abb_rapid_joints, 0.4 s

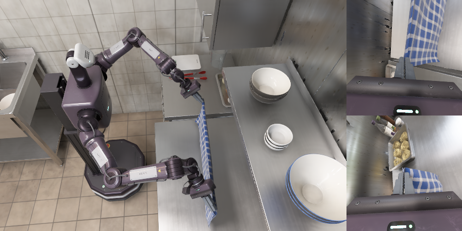R joints 73 62 -44 68 -62 -64 -11, 639 -639 1095, 45 -72 -53, -73 5 -69, 2. L joints 121 15 -112 81 -46 1 -116, 677 -41 1095, 63 -33 -70, -74 1 -67, 1. Torso joints 668. Camera 463 -913 2172, 3 59 -81, 100 -8 -2
T_ROB_R: MoveAbsJ [72.9,61.7,-43.9,68.1,-61.8,-64.5,-11.1], vmax, fine, tool0;
T_ROB_R: g_MoveTo 2.0;
T_ROB_L: MoveAbsJ [121.1,15.4,-111.5,80.7,-46.4,1.4,-115.7], vmax, fine, tool0;
T_ROB_L: g_MoveTo 1.5;
Set_torso [667.9];

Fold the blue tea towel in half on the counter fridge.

T_ROB_R: MoveAbsJ [74.3,60.4,-46.1,64.7,-54.6,-68.2,-10.8], vmax, fine, tool0;
T_ROB_R: g_MoveTo 0.0;
T_ROB_L: MoveAbsJ [114.8,8.6,-114.1,62.8,-34.4,5.3,-127.8], vmax, fine, tool0;
T_ROB_L: g_MoveTo 0.0;
